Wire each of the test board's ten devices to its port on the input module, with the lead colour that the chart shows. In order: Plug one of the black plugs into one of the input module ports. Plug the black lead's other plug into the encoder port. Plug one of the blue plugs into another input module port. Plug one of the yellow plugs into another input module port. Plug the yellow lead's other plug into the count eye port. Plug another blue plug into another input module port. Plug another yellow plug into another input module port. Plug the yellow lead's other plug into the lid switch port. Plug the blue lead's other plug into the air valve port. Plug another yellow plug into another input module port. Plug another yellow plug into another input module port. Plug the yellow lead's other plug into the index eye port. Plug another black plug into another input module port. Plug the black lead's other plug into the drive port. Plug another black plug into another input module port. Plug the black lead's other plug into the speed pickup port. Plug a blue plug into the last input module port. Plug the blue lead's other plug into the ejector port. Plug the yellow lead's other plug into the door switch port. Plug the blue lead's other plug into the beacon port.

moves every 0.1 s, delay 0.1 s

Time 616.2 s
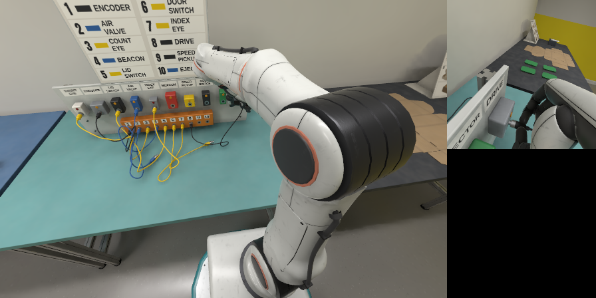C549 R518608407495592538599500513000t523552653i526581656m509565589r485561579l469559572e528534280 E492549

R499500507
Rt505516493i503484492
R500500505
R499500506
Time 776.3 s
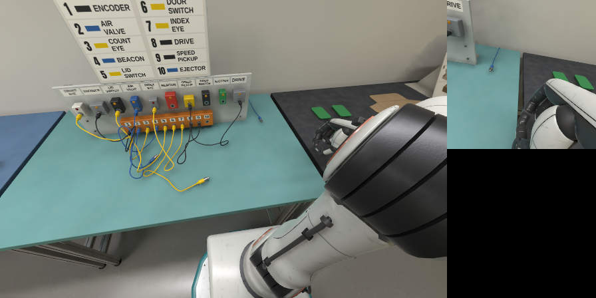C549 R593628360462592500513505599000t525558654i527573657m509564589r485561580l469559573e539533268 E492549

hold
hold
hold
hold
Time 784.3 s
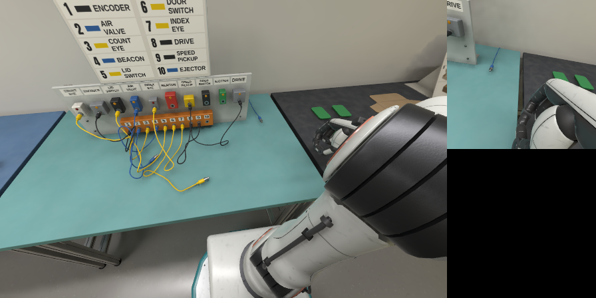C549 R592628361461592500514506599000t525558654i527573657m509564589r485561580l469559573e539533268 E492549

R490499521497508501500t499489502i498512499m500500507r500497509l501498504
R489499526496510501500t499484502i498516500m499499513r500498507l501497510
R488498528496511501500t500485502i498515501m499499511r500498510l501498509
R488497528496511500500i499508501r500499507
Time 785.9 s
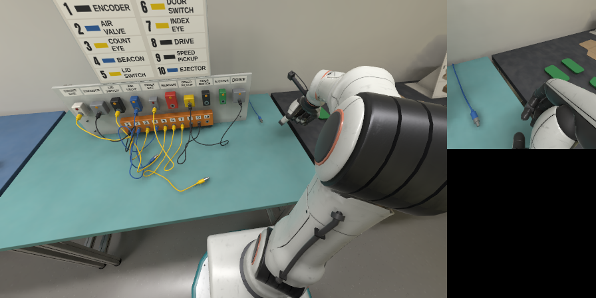C549 R569628405458590515572522566014t524542655i525592657m509562605r486557594l470556584e539534277 E492549

R486500523502512500500
R485501522502512500500
R481503521503511500500
R477506520504511499500
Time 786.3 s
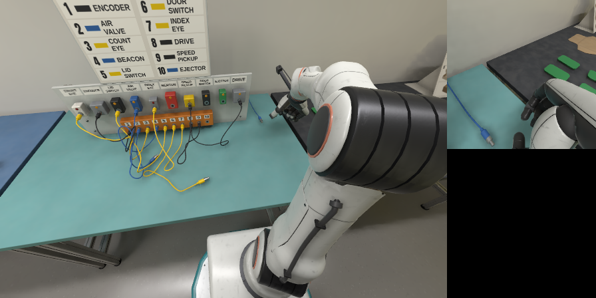C549 R562629416462589525582521553014t524542655i525592657m509562605r486557594l470556584e539535282 E492549

R471508519506510498500
R468510517507509498500
R472510514506507499500
R481506510505505499500
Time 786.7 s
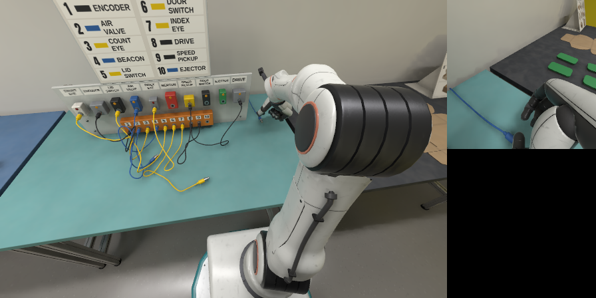C549 R551633423468588535589515544014t524542655i525592657m509562605r486557594l470556584e536535285 E492549

R492502505
R498500501
hold
hold
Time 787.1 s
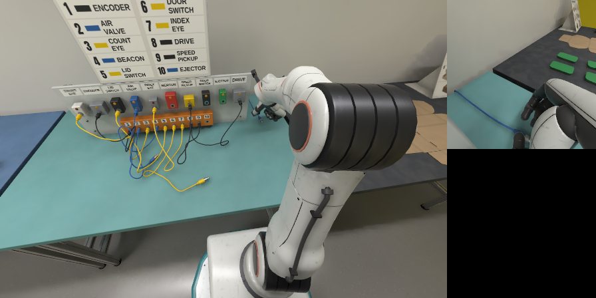C549 R548634426470587539590513542014t524542655i525592657m509562605r486557594l470556584e535536287 E492549

hold
hold
R501500499
hold
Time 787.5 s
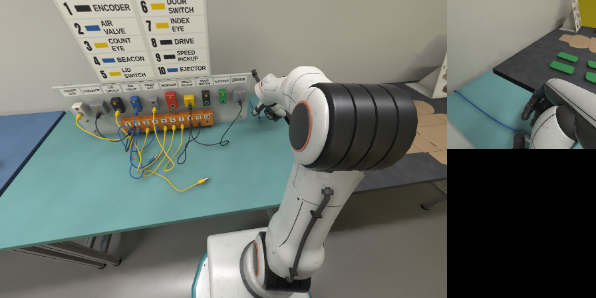C549 R548634426470587539590513542014t524542655i525592657m509562605r486557594l470556584e535536287 E492549

hold
hold
hold
hold
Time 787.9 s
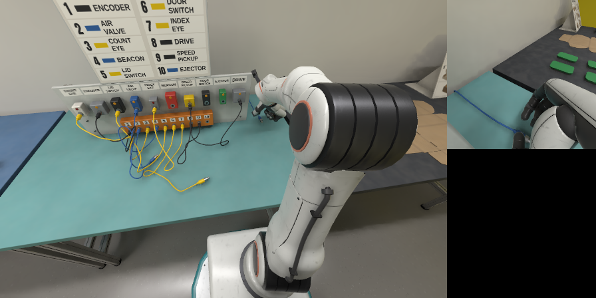C549 R548634426469587539590513542014t524542655i525592657m509562605r486557594l470556584e535536287 E492549

hold
hold
hold
hold
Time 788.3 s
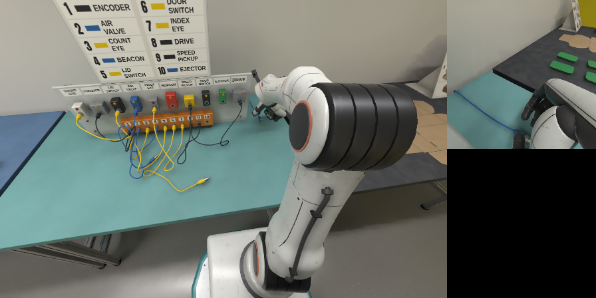C549 R548634426469587539590513542014t524542655i525592657m509562605r486557594l470556584e535536287 E492549

hold
hold
hold
hold
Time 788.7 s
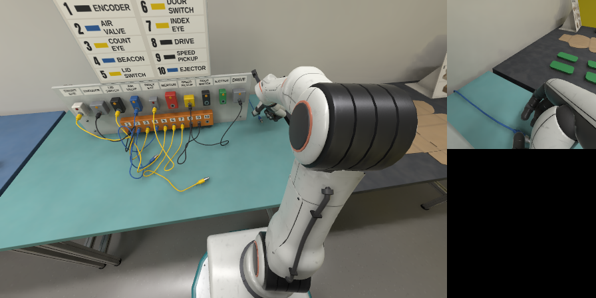C549 R548634426469587539590513542014t524542655i525592657m509562605r486557594l470556584e535536287 E492549

hold
hold
hold
hold
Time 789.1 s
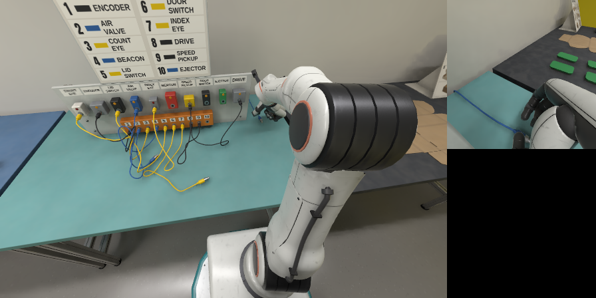C549 R548634426469587539590513542014t524542655i525592657m509562605r486557594l470556584e535536287 E492549

hold
hold
hold
hold
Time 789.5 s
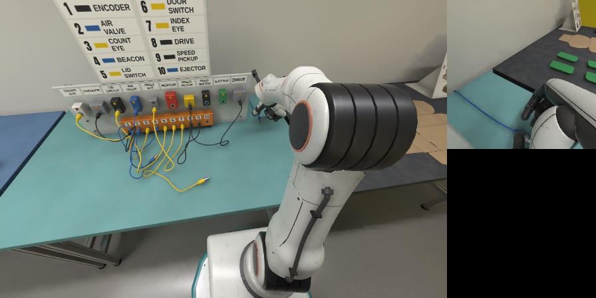C549 R548634426469587539590513542014t524542655i525592657m509562605r486557594l470556584e535536287 E492549

hold
hold
hold
hold
